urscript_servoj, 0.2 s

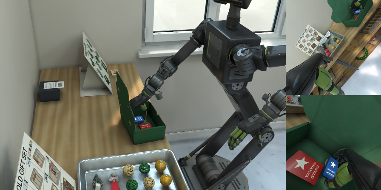R joints 43 3 -61 85 9 -83 56, 510 62 834, 0 0 -100, 100 9 0, 69, tips 15 5 124, 21 89 125, 4 89 125, -13 85 121, -27 85 109. L joints 59 143 -89 124 129 -28 -58, 175 541 992, 3 17 -98, -98 21 0, 96, tips 15 12 123, 21 -106 124, 4 -106 125, -13 -107 121, -28 -104 102. Torso joints 442. Base. Camera 802 1416 1791, -20 -84 -51, -98 22 2
servoj([0.7548, 0.0451, -1.0641, 1.4761, 0.1491, -1.4404, 0.9767]) # right
rq_move(71) # right
set_thumb([0.015, 0.005, 0.124]) # right
set_index([0.021, 0.089, 0.125]) # right
set_middle([0.004, 0.089, 0.125]) # right
set_ring([-0.013, 0.085, 0.121]) # right
set_little([-0.027, 0.085, 0.109]) # right
servoj([1.0302, 2.4874, -1.5535, 2.1580, 2.2459, -0.4918, -1.0079]) # left
rq_move(0) # left
set_thumb([0.015, 0.012, 0.123]) # left
set_index([0.021, -0.106, 0.124]) # left
set_middle([0.004, -0.106, 0.125]) # left
set_ring([-0.013, -0.107, 0.121]) # left
set_little([-0.028, -0.104, 0.102]) # left
set_torso([0.442])
set_base([0.000, 0.000, 0.0000])

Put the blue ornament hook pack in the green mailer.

rq_move(45) # right
set_thumb([0.015, -0.001, 0.124]) # right
set_index([0.021, 0.093, 0.125]) # right
set_middle([0.004, 0.095, 0.125]) # right
set_ring([-0.013, 0.095, 0.121]) # right
set_little([-0.027, 0.091, 0.108]) # right
rq_move(1) # left
set_index([0.021, -0.105, 0.124]) # left
set_ring([-0.013, -0.106, 0.121]) # left
set_little([-0.028, -0.105, 0.102]) # left
set_base([0.000, 0.000, -0.0001])
